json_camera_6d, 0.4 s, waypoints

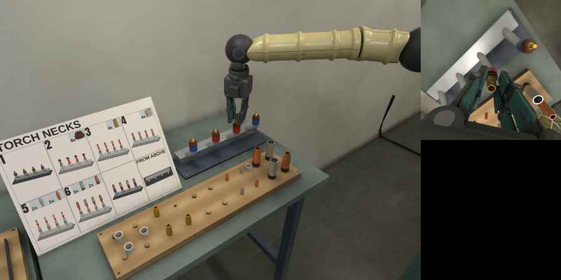R 91 -81 1005, 2 82 58, 91 22 -34, 23. Camera 643, -2 -81 -58
{"arm": {"position": [0.091, -0.081, 1.005], "rotation": [0.407, -0.534, 0.741, 0.913, 0.224, -0.340], "gripper": 0.023}}

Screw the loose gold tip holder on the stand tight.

{"arm": {"position": [0.091, -0.081, 1.005], "rotation": [-0.385, -0.527, 0.758, 0.923, -0.235, 0.305], "gripper": 0.023}}
